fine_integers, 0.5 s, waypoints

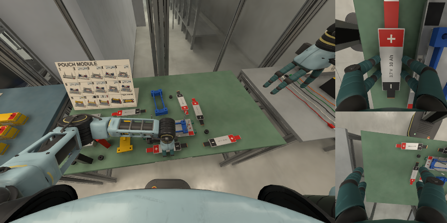R 449 -440 340, 0 0 -100, -25 97 0, 112, tips 19 -66 131, 19 66 131, -19 66 131, -19 -66 131. L 319 2 15, 0 0 -100, 99 13 0, 40, tips 19 28 131, 19 -28 131, -19 -28 131, -19 28 131. Base. Head 0 54. Camera 126 -2 621, 58 0 -81, 0 -100 0
44920,-44030,33979,-3930,31161,-16,11170,1856,-6606,13107,1857,6593,13112,-1857,6593,13112,-1857,-6604,13108,31890,175,1473,20741,23588,25,4028,1858,2815,13055,1857,-2833,13103,-1857,-2817,13104,-1857,2841,13083,0,0,0,16,9499

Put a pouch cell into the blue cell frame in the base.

44926,-44032,33973,-3929,31164,-35,11170,1856,-6583,13117,1857,6566,13123,-1857,6566,13123,-1857,-6567,13123,32635,-88,10901,23094,21298,5,2528,1857,1551,12723,1857,-745,12456,-1857,-823,12506,-1857,842,12577,-21,-19,-1,24,9496
